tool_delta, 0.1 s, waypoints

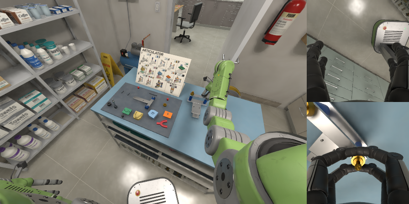R 395 612 545, 0 100 0, 85 0 53, 0, tips 18 -5 130, 18 3 131, -18 5 131, -18 -5 131. L -484 604 10, 0 100 0, 98 0 17, 126, tips 18 74 147, 18 -74 147, -18 -74 147, -18 74 147. Base. Head -10 50. Camera 691, 0 77 64, 100 0 0

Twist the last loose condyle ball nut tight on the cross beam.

R500500500500500496501t500492499i500507499m500506498r500494498 L500500500500500500500 B500500500 E503500
